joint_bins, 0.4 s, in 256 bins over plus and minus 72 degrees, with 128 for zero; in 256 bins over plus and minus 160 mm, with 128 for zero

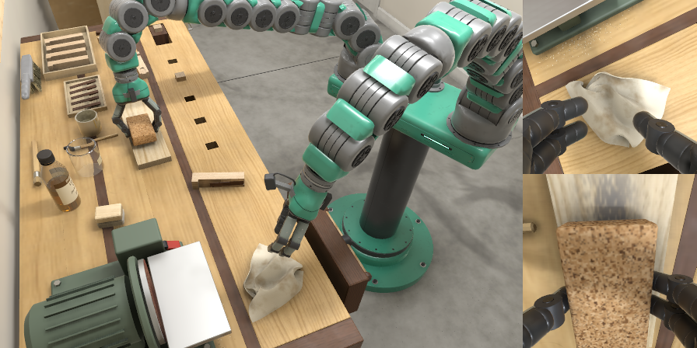R joints 35 26 -8 -1 17 36 -172, 793 -442 914, 8 19 -98, -93 37 0, 56, tips 0 -37 145, 12 37 146, -12 36 147. L joints -10 16 5 11 3 21 38, 842 124 1004, 38 -16 -91, -75 -63 -20, 38, tips 0 29 146, 12 -27 147, -12 -27 147. Camera 1205 427 1670, -50 -48 -72, -70 71 0

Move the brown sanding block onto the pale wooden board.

129 128 127 128 128 127 128 88 128 113 131 128 137 129 128 143 131 128 128 128 128 128 128 128 78 128 128 128 128 128 128 128 128 128
